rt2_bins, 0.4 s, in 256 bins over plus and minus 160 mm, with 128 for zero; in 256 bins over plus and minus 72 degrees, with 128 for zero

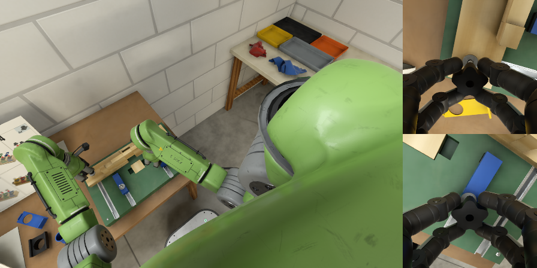R 435 -77 111, 17 -1 -99, 54 -84 10, 17, tips 18 -16 145, 18 16 146, -18 12 145, -18 -13 145. L 562 190 119, 15 -1 -99, -96 -24 -14, 14, tips 19 15 146, 18 -15 147, -18 -13 146, -18 13 145. Base. Camera 86 -41 817, 40 -31 -86, -61 -79 0

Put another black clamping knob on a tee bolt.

0 128 128 128 128 128 128 252 128 128 128 127 127 127 128 128 128 128 128 127 130 128 123 128 127 127 255 128 132 130 128 123 131 128 123 131 128 133 131 128 128 128
